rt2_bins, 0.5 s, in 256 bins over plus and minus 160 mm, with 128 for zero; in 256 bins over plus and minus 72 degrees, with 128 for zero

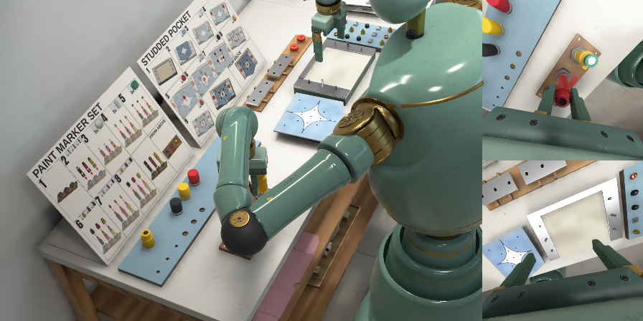R 466 -242 144, 0 0 -100, 0 -100 0, 110. L 365 312 117, 0 0 -100, -86 -51 0, 28. Base. Camera -441 1212 1379, 48 -54 -69, -81 -58 -11

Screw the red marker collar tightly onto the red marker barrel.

0 128 128 128 128 128 128 0 128 128 128 128 128 33 200 128 128 128
